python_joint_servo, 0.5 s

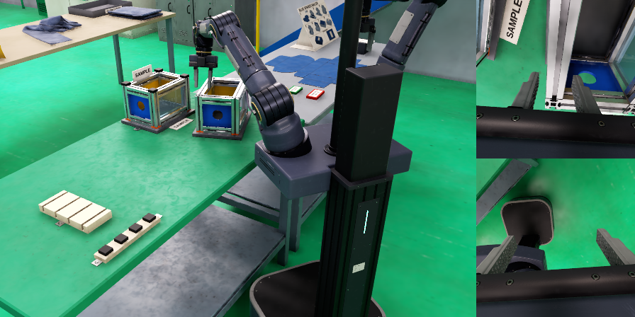R joints -14 -7 -12 106 -22 82 6, 333 -296 351, 0 0 -100, 0 -100 0, 110. L joints -3 56 -5 49 -24 89 -27, 596 257 194, -22 15 -97, -54 -84 -1, 45. Torso joints 595. Base. Camera -1194 837 888, 81 -33 -49, -38 -92 0
right.servo_j([-0.252, -0.114, -0.214, 1.845, -0.377, 1.433, 0.097])
right.gripper.move(0.110)
left.servo_j([-0.058, 0.980, -0.083, 0.856, -0.417, 1.550, -0.471])
left.gripper.move(0.045)
torso.move(0.595)
base.move(0.000, 0.000, 0.000)

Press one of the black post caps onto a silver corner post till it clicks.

right.servo_j([-0.252, -0.113, -0.214, 1.844, -0.377, 1.433, 0.097])
left.servo_j([0.032, 0.678, -0.119, 1.302, -0.411, 1.353, -0.437])
left.gripper.move(0.050)
